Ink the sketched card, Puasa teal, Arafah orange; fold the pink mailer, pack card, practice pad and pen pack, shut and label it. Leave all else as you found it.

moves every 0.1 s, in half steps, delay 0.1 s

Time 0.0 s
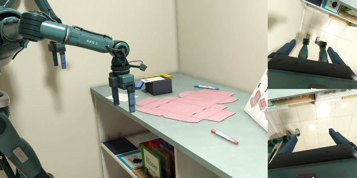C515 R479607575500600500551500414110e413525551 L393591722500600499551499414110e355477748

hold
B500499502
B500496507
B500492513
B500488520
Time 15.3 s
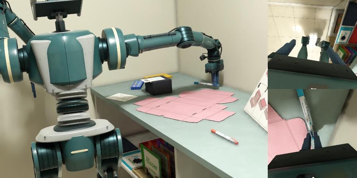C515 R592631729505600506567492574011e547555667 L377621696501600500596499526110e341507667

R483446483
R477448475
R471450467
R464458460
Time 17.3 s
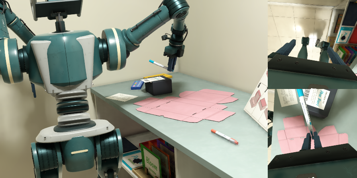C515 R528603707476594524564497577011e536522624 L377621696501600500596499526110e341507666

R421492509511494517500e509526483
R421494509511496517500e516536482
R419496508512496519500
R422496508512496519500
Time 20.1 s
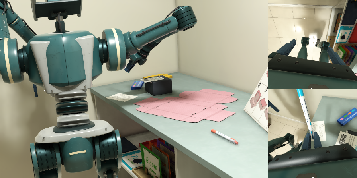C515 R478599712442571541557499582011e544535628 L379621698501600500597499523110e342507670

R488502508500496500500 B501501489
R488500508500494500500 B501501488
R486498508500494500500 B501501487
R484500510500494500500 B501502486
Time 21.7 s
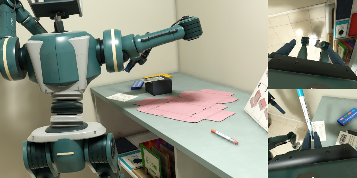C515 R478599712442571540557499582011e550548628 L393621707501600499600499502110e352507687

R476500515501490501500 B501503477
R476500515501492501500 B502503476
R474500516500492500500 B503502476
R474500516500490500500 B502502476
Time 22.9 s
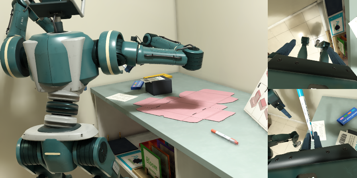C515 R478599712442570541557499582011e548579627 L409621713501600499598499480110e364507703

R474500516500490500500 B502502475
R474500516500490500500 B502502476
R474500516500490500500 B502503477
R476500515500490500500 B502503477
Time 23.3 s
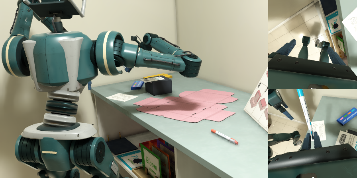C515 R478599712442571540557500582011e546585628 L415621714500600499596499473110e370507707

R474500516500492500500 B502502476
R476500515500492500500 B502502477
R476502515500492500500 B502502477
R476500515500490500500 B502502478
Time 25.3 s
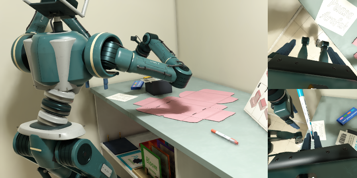C515 R478599712443571541557499582011e535593626 L438621714500600499585499447110e392507721

R491500505500496500500 B500501492
R493500504500496500500 B501501492
R493500504 B501501493
R494500506500498500500 B501501494
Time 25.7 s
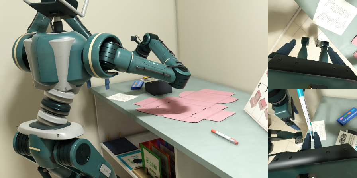C515 R478599712442571541557499582011e534593625 L440621714500600499583499445110e394507722

R494500503 B500500495
R496500501 B500500496
R499500501500498500500
R499500501 B500500499
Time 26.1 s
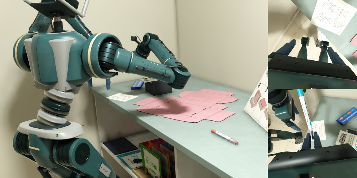C515 R478599712442571541557499582011e534593625 L441621714500600499582499443110e395507722

hold
hold
hold
L499486501496500496460e470504518
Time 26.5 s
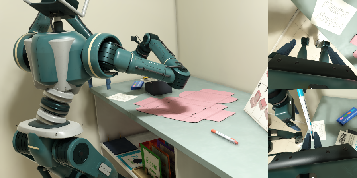C515 R478599712442571541557499582011e534593625 L441621714500600499582499443110e395507722

L497468503493500490460e436508534
L496450507489500483460e403518546
L496438507485500478460e381532552
L496434507484500477460e379546549
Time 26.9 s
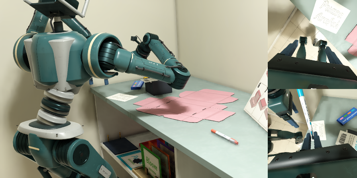C515 R478599712442571541557499582011e534593625 L441613715510599493582488444085e375511731

L496436507484500477460e386556540
L496434507484500477460e397562529
L496432510485500478500e410556516
L497432511485500478500e424542504
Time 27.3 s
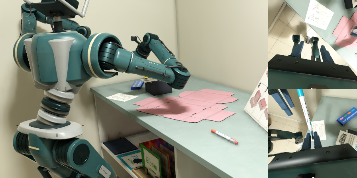C515 R478599712442571541557499582011e534593625 L440598716527594481578466447049e352524738

L497432508484500477500e434534497
L503436511484500477500
L512440516484500477500
L529448519485500478500
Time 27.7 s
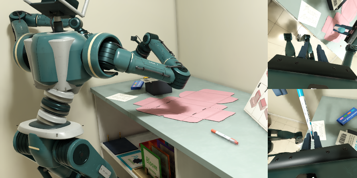C515 R478599712442571541557499582011e534593625 L440583719543585470570447452031e341531737

L543456522485500478500
L559468524488500481500
L564482524489500486500e543498517
L552490520492500488500
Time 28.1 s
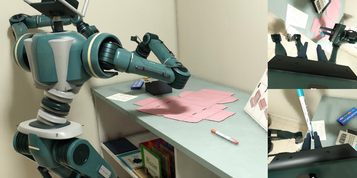C515 R478599712442571541557499582011e534593625 L450575724555574462561433458031e346533740

L536494515495498491500
L518496508
hold
hold
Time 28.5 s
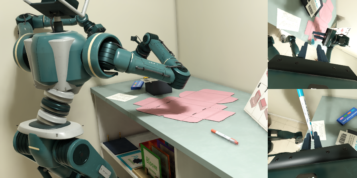C515 R478599712442571541557499582011e534593625 L457574726559570459558429461031e350533742

hold
L506508497
L513514493
L520522489
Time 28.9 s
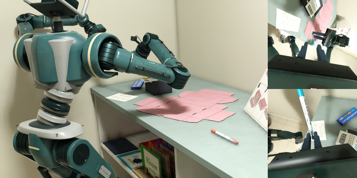C515 R478599712442571541557499582011e534593625 L458575726559570459558429461031e351533742

L526528486
L529532484
L529530484
L527530485
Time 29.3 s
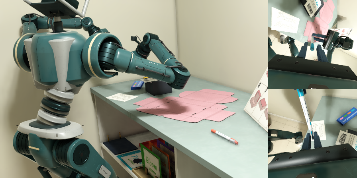C515 R478599712442571541557499582011e534593625 L464582722559570459558429461031e357534744

L526528486
L520524489e524496502
L514518492
L507508496
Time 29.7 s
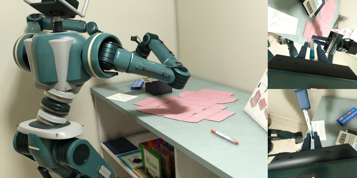C515 R478599712442571541557499582011e534593625 L469587720559570459558429461031e363534745

L501502499
hold
hold
L500500500500500500468
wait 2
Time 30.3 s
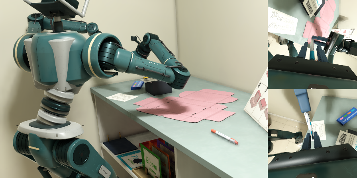C515 R478599712442571541557499582011e534593625 L469587720559570459558429461023e363534745

hold
hold
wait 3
L500498500
L499496501
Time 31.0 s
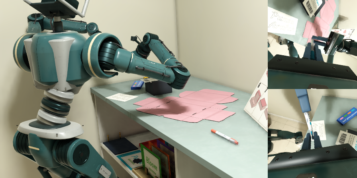C515 R478599712442571541557499582011e534593625 L469587720559570459558429461011e363534745

L496494501
L494494503
L494492503
L493492504
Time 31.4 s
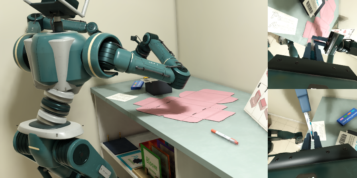C515 R478599712442570541557499582011e534593625 L469587720559570460558429461011e362533745

L494492503
L494494503
L493492504
L490488507
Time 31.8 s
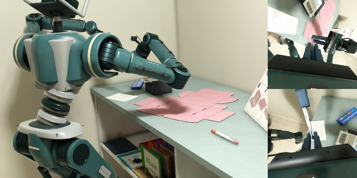C515 R478599712442571541557499582011e534593625 L467585721559570459558429461011e360533744

L488486508
L487484510
L486484511
L486484511
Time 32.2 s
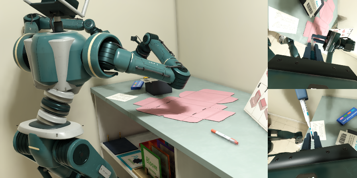C515 R478599712442571541557499582011e534593625 L465582723559570459558429461011e357534744

L490486507
L493490504
hold
L499498501
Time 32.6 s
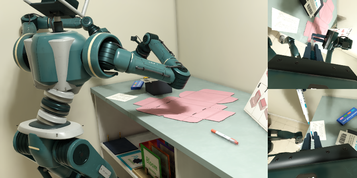C515 R478599712442571541557499582011e534593625 L462579724559570459558429461011e355534743

hold
hold
R499502499497506503500 L497500503501500501500
R499506499496512507500 L496500504504502504500
R499508496491516511500 L494498508507502507500
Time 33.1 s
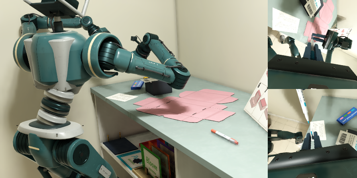C515 R478600712442570542559501580011e534594624 L462579724558571460559429460011e355533743

R499510496488522514500 L493498510508502509500
R497510497490524515500 L490496510507502510500
R497510497490524515500 L490496510507502510500e506480492
R499510496488524514500 L491498511507502510500
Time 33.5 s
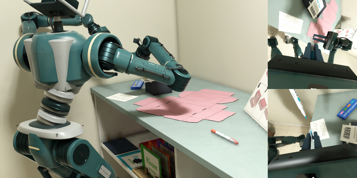C515 R478602711442568546571514569011e534596621 L460578727552577463562436456011e356530742

R499510496490524515500 L491500508507502510500
R499512496490524515500 L491502508508502509500
R499512496490524515500 L494504508508502509500
R499510496488524514500 L496508510507502510500
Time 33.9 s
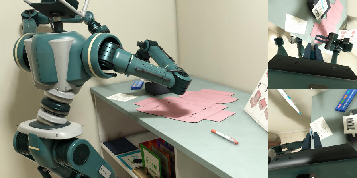C515 R478604710444565551580528553011e534598616 L458578729546582467566443451011e358527741

R499510496488524514500 L496510510507502510500
R497510497490524515500 L497514508508502509500
R497510494490524515500 L500518508508502509500
R499512496488524514500 L503522509507502510500
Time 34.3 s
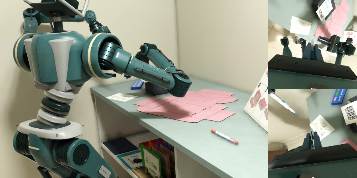C515 R477606709446563556584541535011e533599613 L457581731540587471569451447011e361525741

R499512496488524514500 L505528509507502510500
R499512496488524517500 L508530509508502509500e528490498
R499512496490524515500 L507528507508502509500
R499512496490524515500 L507526507508502509500
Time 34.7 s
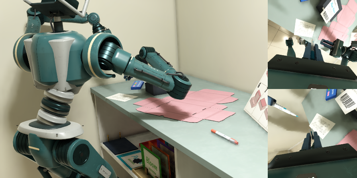C515 R477609708450562560583553515011e532601609 L459587733533591475571459443011e367524740

R499514496488524514500 L505528509507502510500
R499514496488524514500 L507528507507502510500
R499514496490524515500 L507528507508502509500
R499514496490524515500 L505528509508502509500
